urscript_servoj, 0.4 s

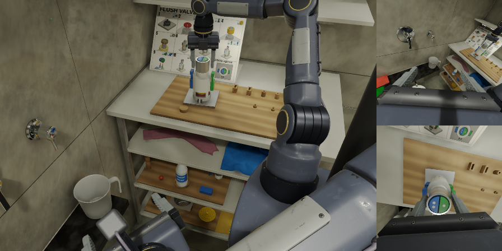R joints 64 30 59 76 -45 86 -115, 442 -482 170, 0 0 -100, -95 -32 0, 61. L joints 43 -25 -7 124 50 77 81, 310 284 294, 68 -59 -44, -59 -79 17, 110. Torso joints 505. Base. Camera 116 498 707, 29 -72 -63, -93 -36 -1
servoj([1.1219, 0.5237, 1.0325, 1.3233, -0.7940, 1.4935, -2.0155]) # right
rq_move(113) # right
servoj([0.7586, -0.4356, -0.1195, 2.1587, 0.8740, 1.3410, 1.4050]) # left
rq_move(0) # left
set_torso([0.505])
set_base([0.000, 0.000, 0.0000])

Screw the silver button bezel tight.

servoj([1.1312, 0.5344, 1.0562, 1.3209, -0.8094, 1.5048, -2.2023]) # right
rq_move(132) # right
set_base([0.000, 0.000, -0.0002])
